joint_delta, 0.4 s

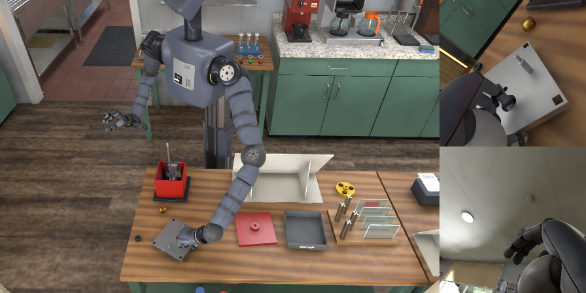R joints -32 38 -16 94 33 75 -9, 360 -302 1012, 99 17 1, -2 3 100, 26, tips 15 26 124, 24 68 125, 7 67 125, -10 40 66, -21 40 59. L joints 39 46 -66 48 123 -60 -107, 496 350 801, 2 -8 -100, -18 98 -9, 13, tips 15 -28 124, 17 -68 125, 7 -44 66, -10 -41 58, -21 -40 53. Torso joints 841. Base. Camera 1034 929 2000, -59 -47 -65, -63 78 1

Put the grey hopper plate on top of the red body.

R499500500500500501500501t500500500i500500500m500500500r500501500l500500500 L504519502532495500520487t504464484i505537483m500499497r499499499l500500499 B500500500
